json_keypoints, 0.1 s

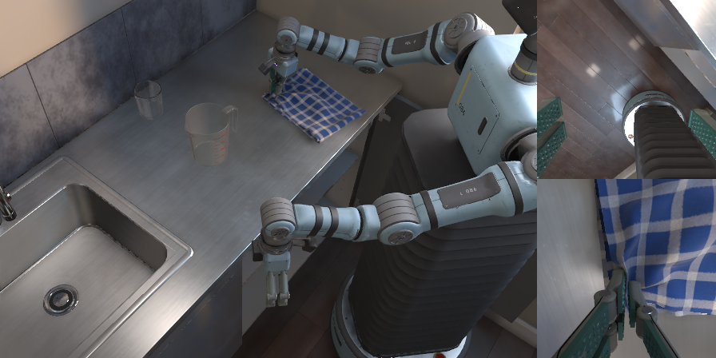R 445 -471 947, 7 -10 -99, -56 82 -12, 2. L 552 212 1014, 0 0 -100, 0 -100 0, 120. Camera 675 782 2090, -11 -61 -78, -99 13 4
{"right": {"points": [437.4, -459.0, 1066.1, 451.5, -480.1, 948.3, 439.2, -461.9, 945.6]}, "left": {"points": [552.2, 211.9, 1133.8, 552.1, 142.0, 1013.7, 552.2, 282.0, 1013.8]}}

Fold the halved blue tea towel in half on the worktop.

{"right": {"points": [436.2, -455.1, 1072.7, 450.4, -477.1, 955.1, 438.7, -459.8, 952.3]}, "left": {"points": [552.3, 211.8, 1133.7, 552.2, 141.9, 1013.7, 552.4, 281.9, 1013.7]}}
